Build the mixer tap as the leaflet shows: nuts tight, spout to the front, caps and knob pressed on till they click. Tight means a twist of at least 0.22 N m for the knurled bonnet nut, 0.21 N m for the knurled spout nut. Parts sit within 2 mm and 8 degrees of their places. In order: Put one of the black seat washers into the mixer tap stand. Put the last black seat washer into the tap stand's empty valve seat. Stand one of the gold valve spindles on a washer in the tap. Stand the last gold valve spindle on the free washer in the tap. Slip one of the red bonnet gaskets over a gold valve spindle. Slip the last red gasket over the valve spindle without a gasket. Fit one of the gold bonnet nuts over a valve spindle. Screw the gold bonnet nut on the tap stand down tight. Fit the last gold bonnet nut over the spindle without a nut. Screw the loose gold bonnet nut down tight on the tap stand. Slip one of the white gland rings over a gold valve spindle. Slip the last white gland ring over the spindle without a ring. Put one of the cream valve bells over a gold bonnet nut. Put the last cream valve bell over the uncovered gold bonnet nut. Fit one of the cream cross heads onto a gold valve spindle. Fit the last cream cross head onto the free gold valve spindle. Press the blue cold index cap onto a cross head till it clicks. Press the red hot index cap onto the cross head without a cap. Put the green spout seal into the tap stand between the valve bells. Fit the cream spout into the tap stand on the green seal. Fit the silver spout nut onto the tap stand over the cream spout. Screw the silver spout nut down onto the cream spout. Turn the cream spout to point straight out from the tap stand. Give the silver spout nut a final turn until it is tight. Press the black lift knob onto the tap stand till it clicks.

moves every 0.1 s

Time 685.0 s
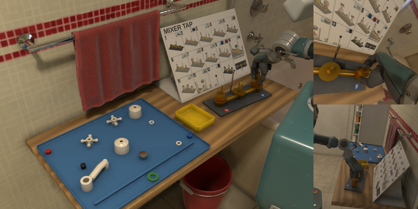C535 R604657521500600500485500599029t515523625i524566626m506567626r490540565l479539558e660598432

Rr500500497
Rr500500497l500500498
Rl500500498
R500499498501502500500r500500497l500500498
R500499498501505500500r500500497l500501498
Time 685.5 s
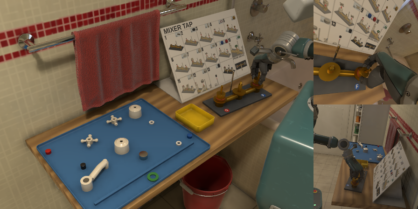C535 R604657521500600501486499599029t515523624i524567625m506567626r490540560l479540554e660598432

R500499498500510500500
R500499499500514500500t500507499r500501498l500501498
R500499499500517500500e494501508
R500499498500519500500e493501509
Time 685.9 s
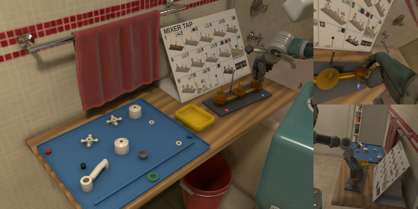C535 R604657521500600500506500600029t514523624i524567625m506567626r491541558l479541552e659597434

R500499498500520500500t501508498i499495499m500494498r499501499l500501499e492500510
R500499498500520500500
R500499498500520500500t501509498r499501499l500501499
R500499498500520500500t501510498i499494499m500493498r500501499
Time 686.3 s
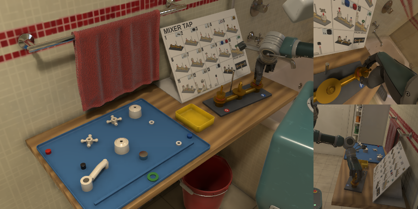C535 R604657521500600500534500594028t514524624i524567625m507568626r490542557l478542551e656597438

R500499498500520500500
R500499498500520500500r500501499
R500499498500520500500t501510498
R500499498499519500500
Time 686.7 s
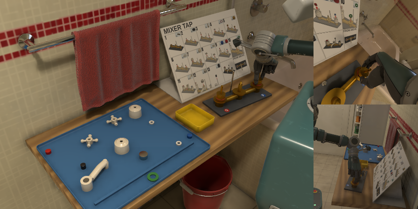C535 R604657521500600501559500581028t514524624i524567626m507568626r490543556l478542551e651594443

R500500498499519500500
R500500498500520500500
R500499498500520500500
R500499498500520500500
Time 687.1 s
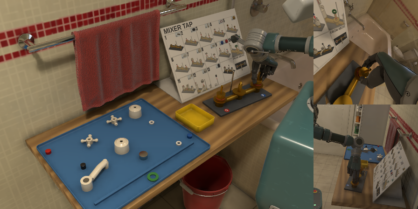C535 R604657521500600501579500561028t514524624i524567626m507568626r490543556l478542551e646592448

R500499498499520500500
R500499498499520500500
R500499498500520500500
R500499498500520500500
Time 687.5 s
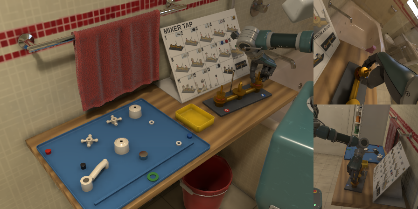C535 R604657521500600501593500537028t515524624i524566626m507568626r490543556l478542551e639590453

R500499498500519500500
R500499498500519500500
R500499498500520500500e481494511
R499499498500520500500e481494510
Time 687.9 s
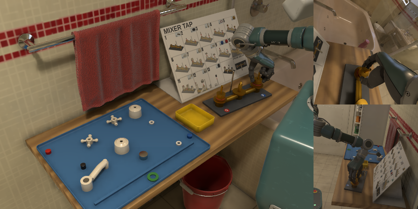C535 R604657521500600500600500510028t515524624i524566626m507567626r490543556l478542551e633589457

R499499498500520500500
R500499498500520500500
R500499498500520500500
R500499498500520500500
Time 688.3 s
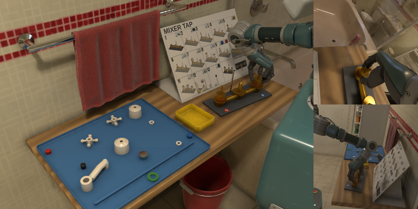C535 R604657521501600500598500482028t515524624i524566626m507567626r490543556l478542551e627587460

R500499498500520501500
R500499498500519501500
R500499498500519500500
R500499498500520500500
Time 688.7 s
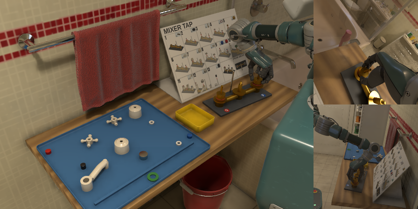C535 R604657521500600500590500455028t515524624i524566626m507567626r490543556l478542551e622588462

R500499498500520500500
R500499499500520500500
R499499498500520500500
R499499498500520500500
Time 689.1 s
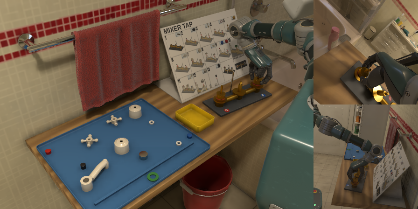C535 R604657521500600500573500432028t515524624i524566626m507567626r490543556l478542551e616589464

R499499498500520501500
R499499498501519501500
R499499498501519500500
R499499498500518500500e483501504
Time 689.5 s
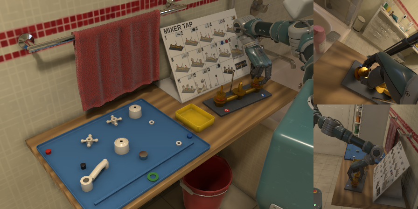C535 R604657521500600500552500415028t515524624i524566626m507567626r490543556l478542551e612590465

R499499498500514500500
R499498498501510500500
R500499498500506500500
hold
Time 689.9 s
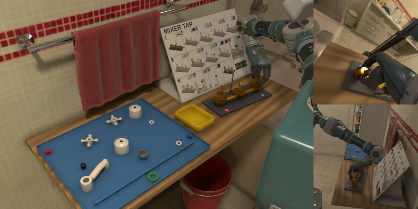C535 R604657521500600500540499408028t514524624i524567626m507568626r490543556l478542551e609590466

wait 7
Rt501507499i499495499m499495498
Rt500502500i500499500m500498500
Rt500499500i500501500m500501500
Rt500499500i500501500m500501500
Rt500498500i500502500m500502500
Rt500497500i500502500m500502500
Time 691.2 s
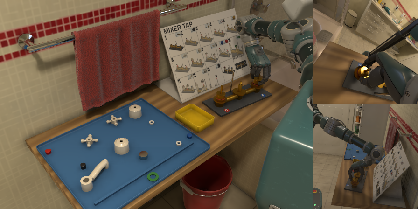C535 R604657521500600500541500409033t514522624i524570626m507570626r490543556l478542551e608590466

Rt500494500i499508499m500508499r500499502l500499501
Ri499509499m500507499r500500504l500498503
Rt500497500i500505499m500504499r500499504l501498506
Ri500501500r500498507l500499504
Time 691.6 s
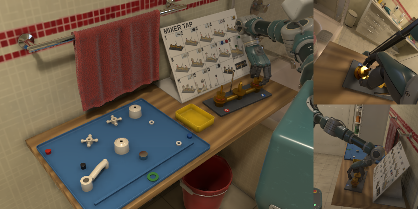C535 R604657521500600500541500409045t514517624i524577625m507577625r490542560l478540555e608590466

R500499497501499500500l500500502
R500499497501496500500t501500500i500499500r500499504l500500502
R501499497500492500500r500500502
R501498497500486500500
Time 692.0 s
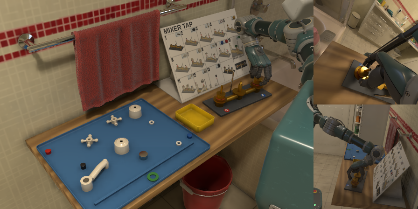C535 R604657521500600500548500412044t515517624i524576625m507576625r490540565l478540558e609590466

R501499497500481500500l501500501
R501499498500476500500
R501499498500472500500l500500501
R500499498500468500500
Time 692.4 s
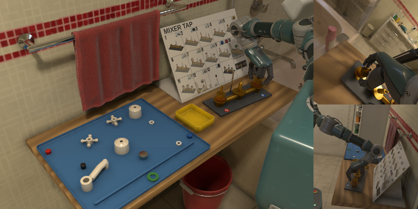C535 R604657521500600500575500434044t515517624i524576625m507576625r490540566l479540559e615588464

R500499498500465500500l500499501
R500499498500464500500
R500499498500463500500
R500499499500463500500
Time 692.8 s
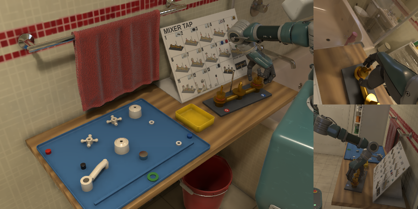C535 R604657520500600500598500480044t515517624i524576625m507576625r490540566l479539560e624587461

R500499499500463500500
R500499499501464500500
R500499498501464500500
R500499498500463500500
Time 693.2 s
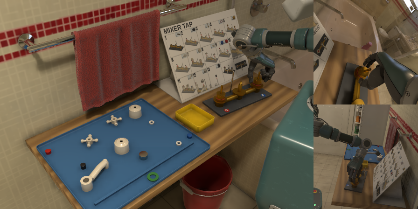C535 R604657521500600500595500531044t515517624i524576625m507576625r490540566l479539560e635589456

R500499498500463500500
R500499498500463500500e529512478
R500499498500464500500e527514477
R500500499500464501500
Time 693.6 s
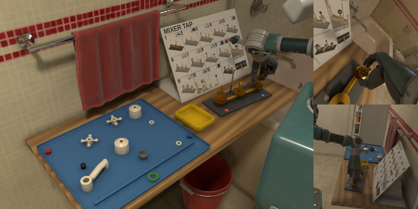C535 R604657521501600500567500574044t515517624i524576625m507576625r490540566l479539560e647593447

R500500499501463501500
R501500498501463500500
R501499498500464500500e520509477
R501499499500467500500e516508480
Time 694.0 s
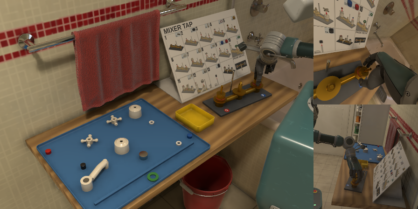C535 R604657520501600500522500598044t515517624i524576625m507576625r490540566l479539560e656597438

R500499499500471501500e512506484
R500500499501477501500e508502489
R500501500501481500500e505501493
R500501500500486500500e503501496
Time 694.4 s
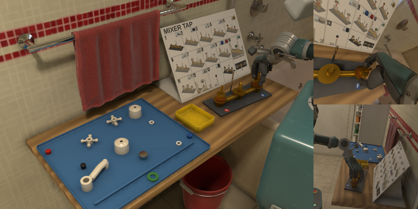C535 R604658521500600501490499600044t515517624i524576625m507576625r490540566l479539560e660598433

R499500500500491500500
R499500499500496500500
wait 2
Rt500503500i500497500m500497500
Rt500505500i500495500m500495500
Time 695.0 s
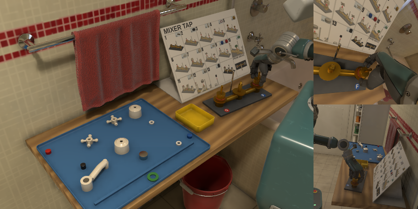C535 R604658521500600500485500599043t515517624i524576625m507576625r490540566l479539560e660599432

hold
R500499499t500504500i500496500m500495500
Rt500503500i500496500m500495500
Rt500503500i500496500m500495500
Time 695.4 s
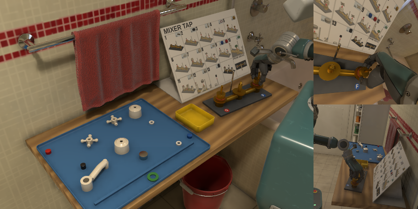C535 R604658521500600500485500599032t515522624i524570625m507569625r490540566l479539560e660599432

Rt500499500i500496500m500495500
Rt499500500i500501500m500499500
Rt500505499i500499500m500498499
Rt500510498i499497499m500496498r500500497l500501498
Rt501512498i499495499m499495498l501500497
Rr500500497l501501497
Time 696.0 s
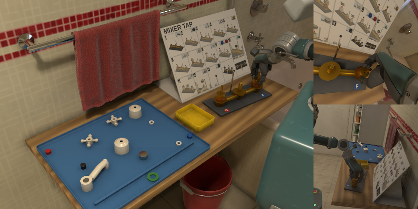C535 R604658521500600500485500599029t515524624i523568625m507567625r490540564l479539558e660599432

Rt501511498i500494499m500494498r500500497l501501497
Rr500500497
Rr500500497l500500498
Ri499495499r500501497l500500498
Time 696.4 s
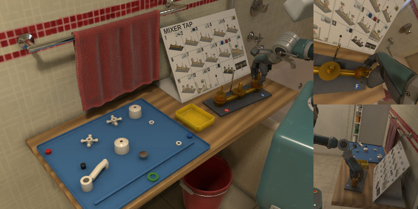C535 R604658521500600500485500599028t515524624i524567625m507567625r490540560l479540555e660599432

hold
Rr500501498l500501498
R500499499500503500500
R500499499500507500500r500501498l500501498
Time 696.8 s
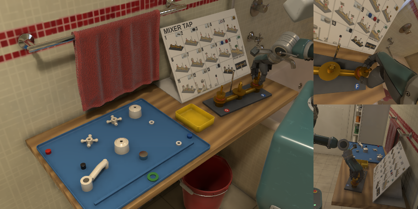C535 R604658521500600500486500599028t515524624i524568625m507567625r490541558l479541552e660599432

R500499499500512500500
R500500499500515500500
R499500499500518500500r499501499
R499500499500519500500
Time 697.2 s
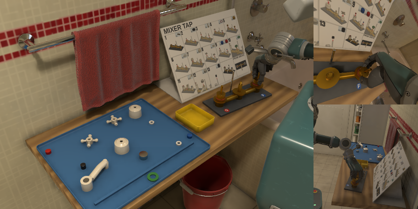C535 R604658521500600500506500600028t514524624i524567625m507567625r490542556l478541551e659598434

R499500499500520500500e492500510
R500500498500520500500
R500500498500520500500
R499500498500520499500
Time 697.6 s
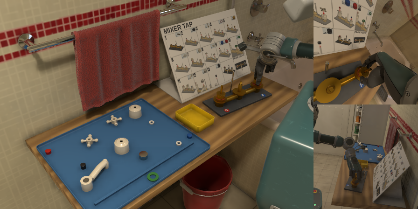C535 R604658521499600501533500594028t514524624i524568625m507567625r490542556l478541551e655597438

R499500499500520499500
R499499499500520500500
R500499499500520500500
R500500499500519500500
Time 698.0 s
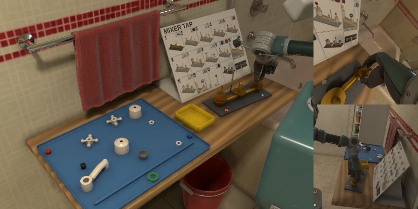C535 R604658521500600501558499581028t514524624i524568625m507567625r490542556l478541551e650594444

R500499499499519500500
R500499499499520500500t503511498r500501500
R500499499500520500500
R500499498500520500500
